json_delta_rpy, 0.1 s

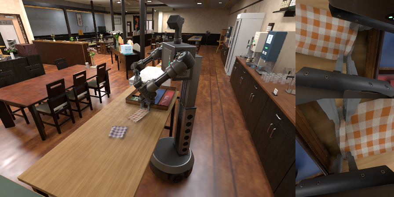R 338 -148 13, 5 4 -100, 65 76 6, 18. L 274 -72 26, 14 -12 -98, -66 -75 0, 11. Base. Camera 533 1261 841, -16 -88 -45, -98 18 0

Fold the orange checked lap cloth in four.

{"right": {"position": {"x": 0.2, "y": 0.4, "z": 0.0}, "rotation": {"roll": 0.4, "pitch": 0.2, "yaw": 0.1}, "grip": 0.13}, "left": {"grip": 0.06}}
